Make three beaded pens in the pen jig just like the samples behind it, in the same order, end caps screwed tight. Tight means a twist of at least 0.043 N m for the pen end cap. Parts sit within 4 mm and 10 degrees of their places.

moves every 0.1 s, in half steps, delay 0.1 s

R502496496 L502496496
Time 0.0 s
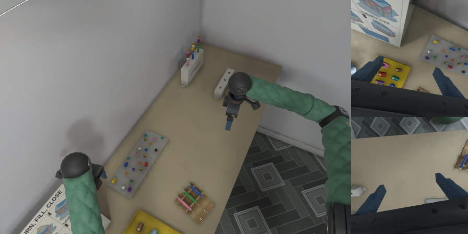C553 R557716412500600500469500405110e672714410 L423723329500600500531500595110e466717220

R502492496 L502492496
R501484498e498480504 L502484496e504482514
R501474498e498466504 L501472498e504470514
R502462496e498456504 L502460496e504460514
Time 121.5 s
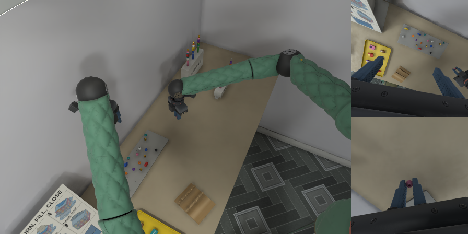C553 R499757446499600500560501420014e621672453 L440678365500600500531500595110e483672256

R587468562500490500500
R586470559500490500500
R588470565500488500500
R589470563501488498500
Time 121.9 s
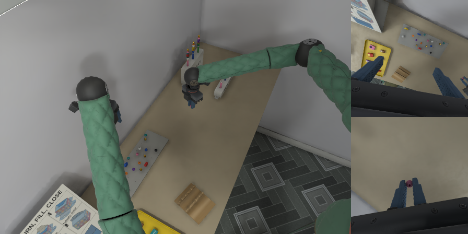C553 R518750461499600500566501425014e639662457 L441678366500600500531500595110e483672256

R585470561501490498500
R583468560500490500500
R585470561500490500500
R584470559500492500500
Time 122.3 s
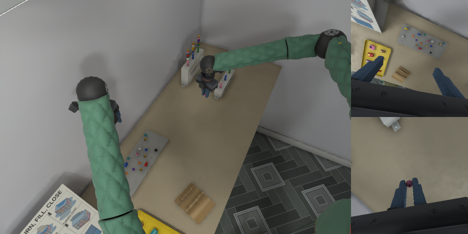C553 R537745475499600501572501431014e656652458 L441678366500600500531500595110e483672256

R585468561500492500500
R584470563500492500500
R582474564501492498500
R579474569501490498500
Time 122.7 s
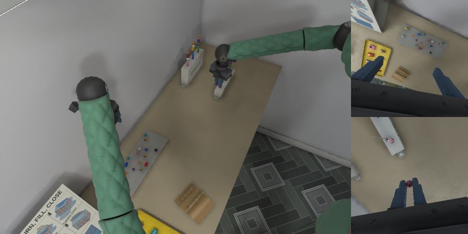C553 R555739489499600500577501436014e670642457 L441678365500600500531500595110e483672256

R574474573500490500500
R567478579500488500500
R558482587500486500500
R546488592500488500500
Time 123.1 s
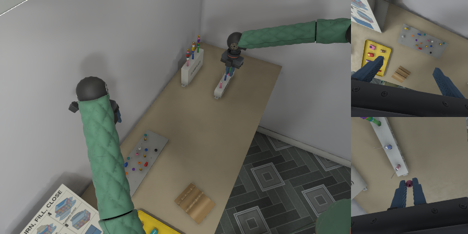C553 R571735506500600500582500443014e679635455 L441678365500600500531500595110e483672256

R538490599500490500500
R530492605503490499500
R521496602503490499500
R512500597502490501500
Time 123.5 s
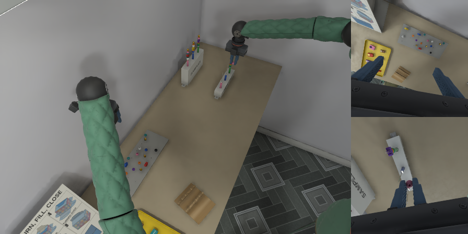C553 R578734529500600500586500450014e676637455 L440678366500600500531500595110e483672256

R503502576502492501500e427550513
R498502551503494499500
R495496527503496499500
R499496506
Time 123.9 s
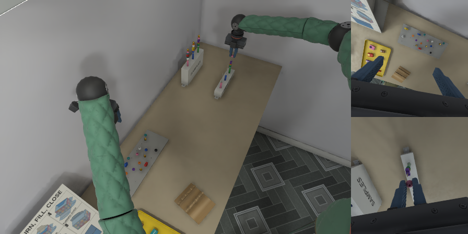C553 R578735544500600500589500455014e667643457 L440678366500600500531500595110e483672256

hold
hold
hold
hold
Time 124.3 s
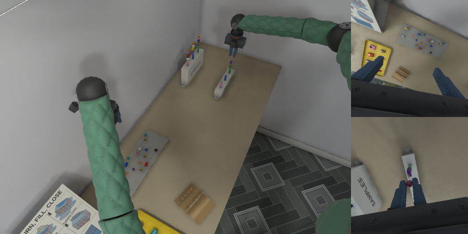C553 R578735545500600500589500455014e666644457 L441678365500600500531500595110e483672256

hold
hold
hold
R500494496
hold
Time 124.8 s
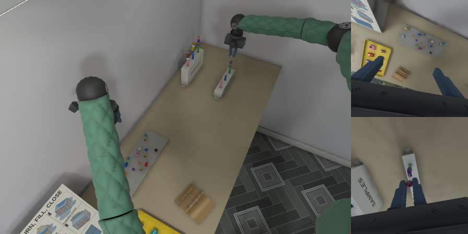C553 R578735545500600500589500455014e666644457 L440678366500600500531500595110e483672256

hold
hold
R505506503
R510516507
R507512504
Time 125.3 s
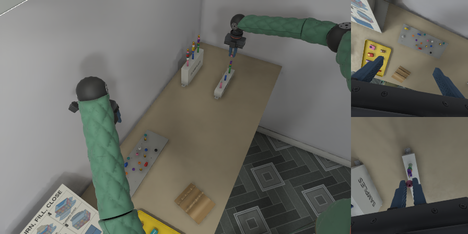C553 R578736545500600500589501455014e666645457 L441678365500600500531500595110e483672256

hold
hold
R504494497
hold
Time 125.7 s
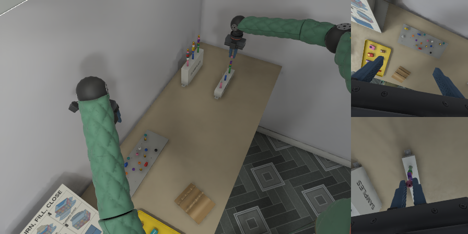C553 R579738546500600500589500455014e665645457 L440678366500600500531500595110e483672256

hold
hold
R500500496
R500502496
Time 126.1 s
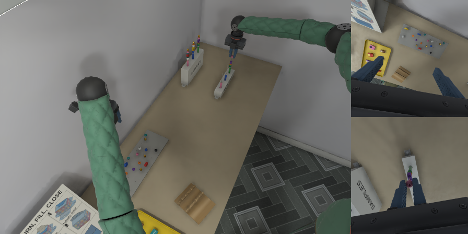C553 R579738546500600500589500455014e665645457 L441678365500600500531500595110e483672256

R498502495
R499504493
R501504494
R502504496
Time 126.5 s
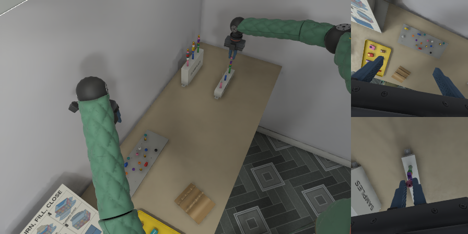C553 R578740545500600500589500455014e665646457 L441678366500600500531500595110e483672256

R503508499
R503512499
R504512497
R502508496
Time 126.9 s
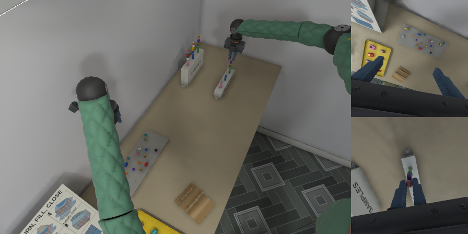C553 R579743546500600500589500455014e664647457 L441678365500600500531500595110e483672256

R502502496
R502498496
hold
hold
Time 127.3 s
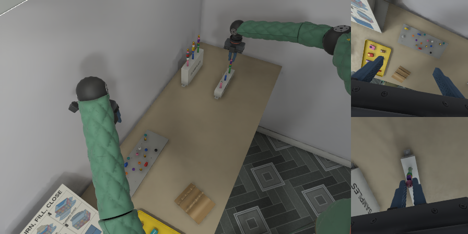C553 R579744546500600500589500455014e663647457 L441678365500600500531500595110e483672256

R501498498500500500510
hold
hold
R502494496
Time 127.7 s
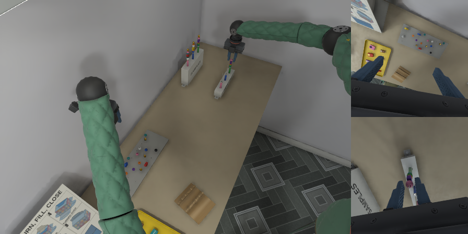C553 R579745546500600500589500455024e663648457 L440678366500600500531500595110e483672256

R502484496
R502470496
R506454485
R512444465500498500500
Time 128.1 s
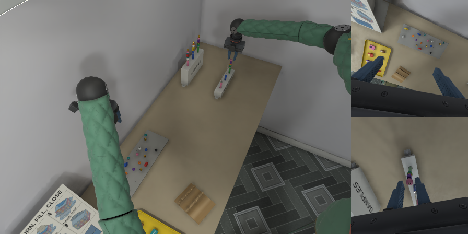C553 R579741545500600500589500455024e664647457 L440678366500600500531500595110e483672256

R511454440
R505478414500496500500
R493496399500496500500
R478502400500496500500
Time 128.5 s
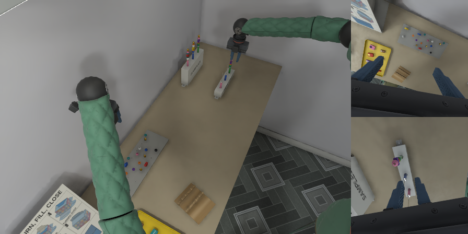C553 R580734531500600501590500457024e675638456 L441678365500600500531500595110e483672256

R468504399499496502500
R465502400497496501500
R457504402498494499500
R447506408500494500500
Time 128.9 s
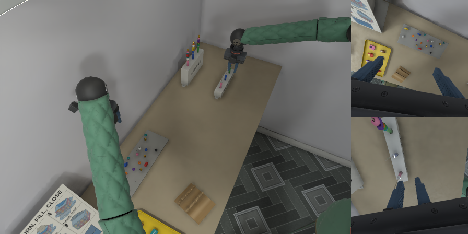C553 R573736509500600501592501460024e680634454 L440678366500600500531500595110e483672256

R437510419499494502500
R426514422
R422516429500496500500
R421518435500496500500
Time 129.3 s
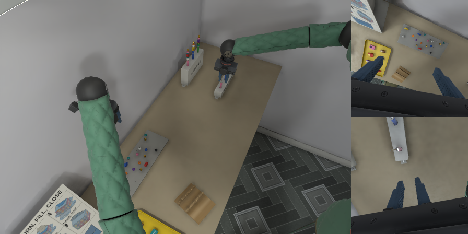C553 R558739492499600501593501463024e674639456 L441678365500600500531500595110e483672256

R420520437500496500500e422554511
R422518438
R419516439500496500500
R418520441
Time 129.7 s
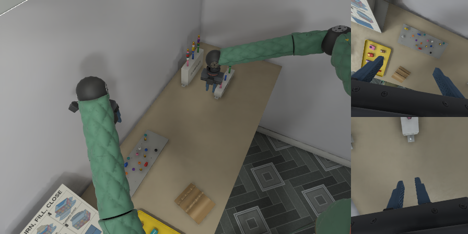C553 R540744479500600501594501466024e662648458 L440678366500600500531500595110e483672256

R416520441500496500500
R417520440500496500500
R417520440502496501503e409550492
R416518441501496503500e408546490
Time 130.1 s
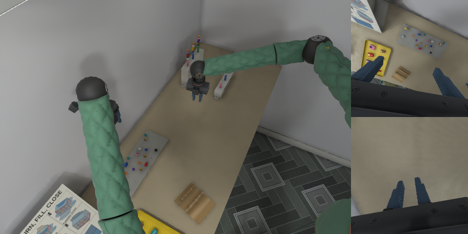C553 R521749466500600500595500469024e646658457 L440678366500600500531500595110e483672256

R416516441499494502500e404548485
R417518442500496500495
R417520440500496500500
R418520441502496501500
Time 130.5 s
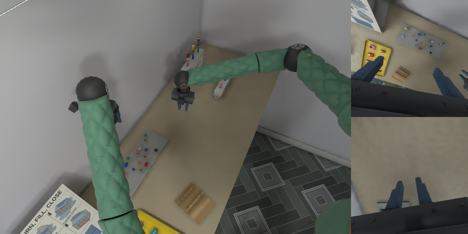C553 R502754454500600500596500472027e628667455 L440678365500600500531500595110e483672256

R418516441502496501500
R418516441500496500500
R417518442500496500500
R419520443502496501500e398532457
